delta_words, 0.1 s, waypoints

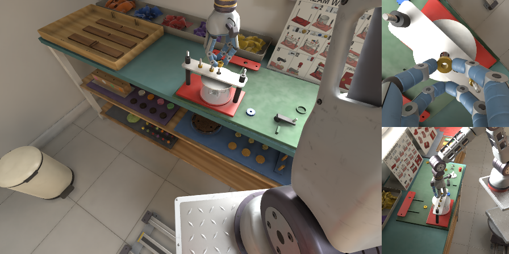R 93 358 515, 1 100 -5, -97 0 -26, 16, tips 18 -17 147, 18 16 147, -18 5 146, -18 -6 146. Head -5 56. Camera 534, 0 83 55, 100 0 0

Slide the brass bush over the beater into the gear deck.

R down 8 tipaway 2 close 14t500509497i500487495m500488494r500511495 E503500
